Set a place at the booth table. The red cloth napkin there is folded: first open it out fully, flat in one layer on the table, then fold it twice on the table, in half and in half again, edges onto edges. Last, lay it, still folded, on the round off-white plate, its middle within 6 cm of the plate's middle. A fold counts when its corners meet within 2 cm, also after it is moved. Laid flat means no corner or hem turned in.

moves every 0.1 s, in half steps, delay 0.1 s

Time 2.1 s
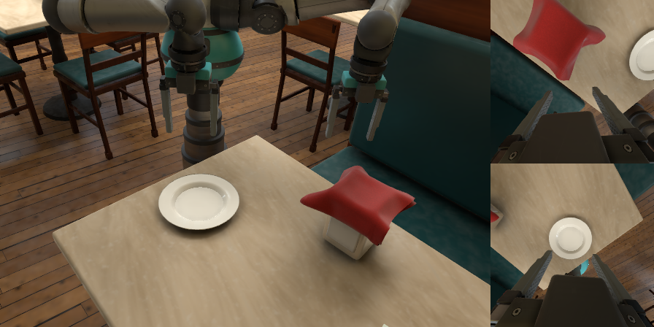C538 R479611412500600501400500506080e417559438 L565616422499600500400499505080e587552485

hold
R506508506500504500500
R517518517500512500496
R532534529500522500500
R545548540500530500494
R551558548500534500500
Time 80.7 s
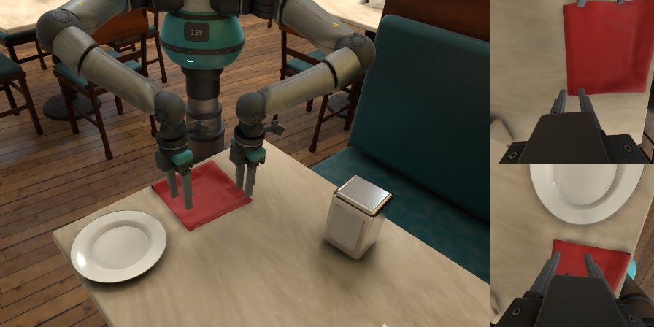C538 R468658412509599489434514574053e402570442 L507659420497600503439496579024e565580449

R452504561490498488500 L487512495504506501500
R459506553491500490500 L492514499
R464510547492500493500 L496516501499502502500
R467512543492500493500 L500518500
R466512541492498493500 L502520501500500500500
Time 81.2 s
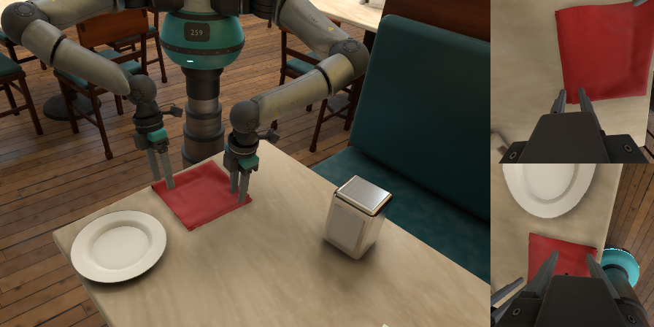C538 R456660428518596479435528571056e384572453 L504663419496600505442494581024e562583448

R470510536494498494500 L500518500
R475508527496500494500 L500512500
R488506517 L500506500
R496502505 L500502500
R500500500
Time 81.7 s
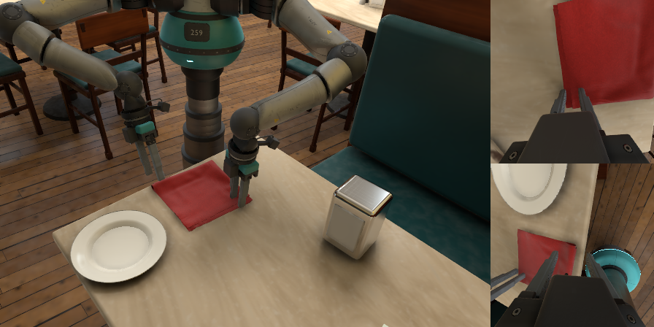C538 R451662435523594475437534570056e377575460 L504666419496600505442494581024e562584448

hold
L500500500
L500504500
L500506500
L500508500
L500508500
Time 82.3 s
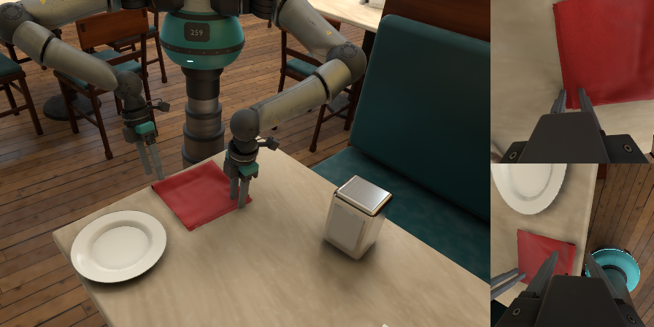C538 R451661435523594475437534570056e377575460 L504668419496600505442494581024e562584448

L500506500
L500508500
hold
L500506500500500500496
L501504498
L503504499502500501494
L503502499
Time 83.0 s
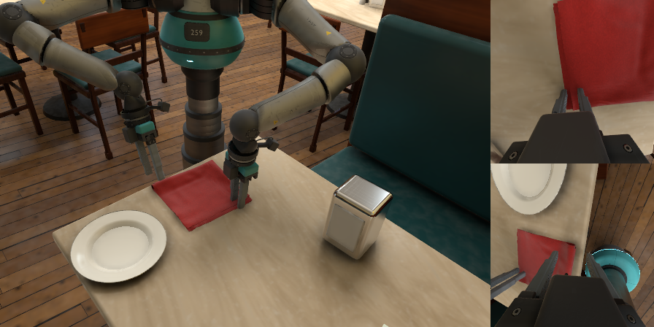C538 R451662435523594475437534570056e377575460 L504668419497600505442494581017e561585448

L503502497500500500497
L503504497
L503504497
hold
hold
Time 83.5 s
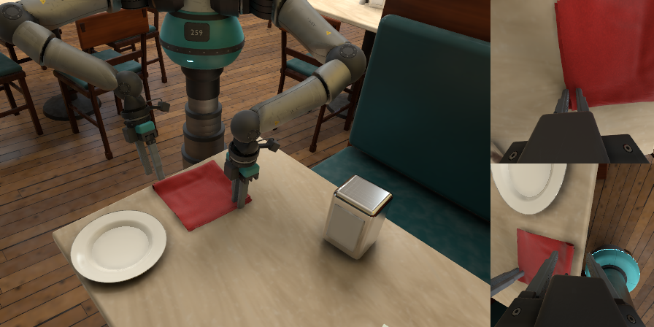C538 R451661435523594475437534570056e377575460 L505668418496600505442494581014e561584448

hold
L500488500500500500503
L499470502500500500508
L494456511498498499500
L487454523495498496521
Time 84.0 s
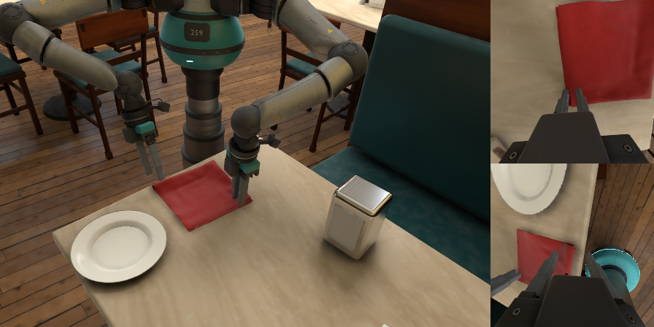C538 R451662435523594475437534570056e377575460 L504662419496600505442494581014e563582448

L479468539492498493500
L473484552491496490527
L469494557489494490500
L469496557489494490521
L468498559489496490500
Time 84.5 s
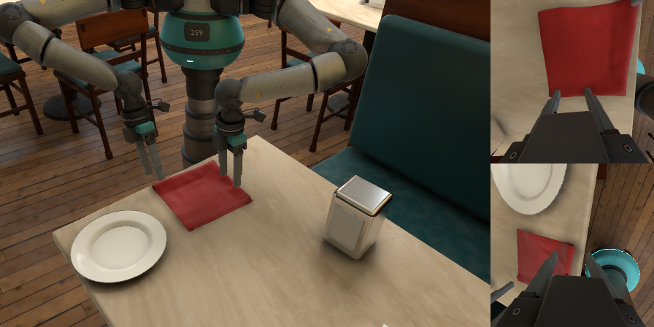C538 R451661435523594475437534570056e377575460 L497657432505600495439507579056e560583447

L466498560487496489512e452516474
L457502565485494488500
L452508570484492486500
L450514569486492486500
L450516561486494486500e389542483
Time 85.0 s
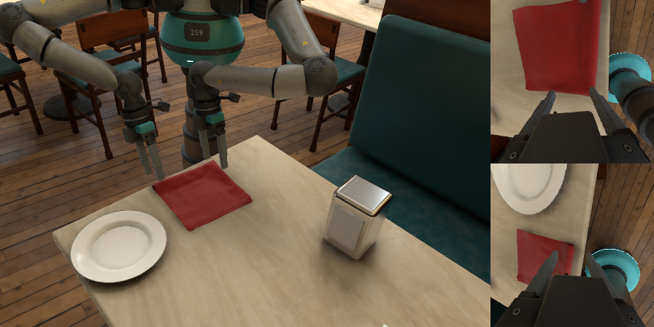C538 R451661435523594475437534570056e377575460 L486659450517597481437526573068e540592440

L462514548489494490500e401518486
L474510531492496493500e428500489
L488506515e462496495
L496502505
hold
